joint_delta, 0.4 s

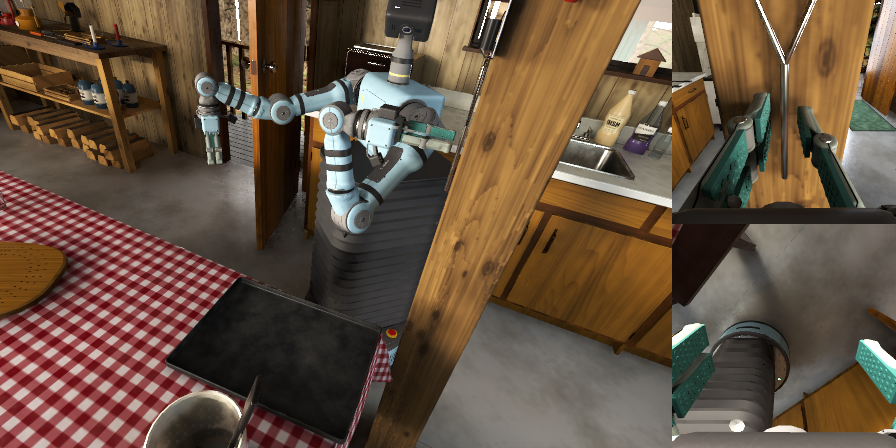R joints 69 0 46 0 -115 0, 553 -212 166, 0 0 -100, 0 -100 0, 120. L joints 46 17 129 -124 -102 -3, 147 419 454, -73 69 0, 69 73 0, 24. Torso joints 290. Camera 599 954 698, -34 -75 -57, -93 35 10

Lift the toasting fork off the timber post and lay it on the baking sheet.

R500500500500501500500 L493532517521487479500
